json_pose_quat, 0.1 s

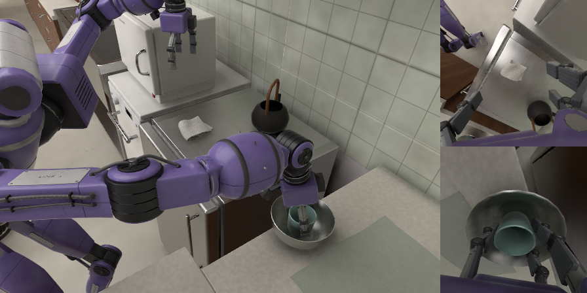R 796 99 56, 24 4 -97, -18 98 0, 64. L 345 504 286, 0 0 -100, 0 100 0, 128. Camera 693 -460 728, -16 76 -63, 98 21 0
{"right": {"position": [0.796, 0.099, 0.056], "rotation": [0.122, -0.089, 0.988, 0.011], "gripper": 0.064}, "left": {"position": [0.345, 0.504, 0.286], "rotation": [0.001, -0.001, -1.000, -0.001], "gripper": 0.128}}

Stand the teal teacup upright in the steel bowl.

{"right": {"position": [0.796, 0.099, 0.057], "rotation": [0.121, -0.089, 0.989, 0.011], "gripper": 0.087}}
